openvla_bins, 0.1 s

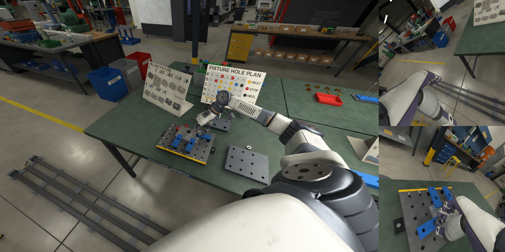R 77 33 718, 0 69 72, -95 22 -21, 17, tips 15 32 123, 23 63 125, 6 63 125, -10 42 56, -22 42 51. L -579 176 221, 0 69 73, 47 64 -61, 96, tips 15 12 123, 21 -106 124, 4 -106 125, -13 -107 122, -28 -104 102. Base. Head -28 47. Camera 1497, 0 -69 -73

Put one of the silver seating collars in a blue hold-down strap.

128 128 128 128 128 128 5 128 128 128 128 128 128 128 128 128 128 128 128 128 128 128 128 128 128 128 128 128 255 128 128 128 128 128 128 128 128 128 128 128 128 128 128 128 128 128 128 128 128
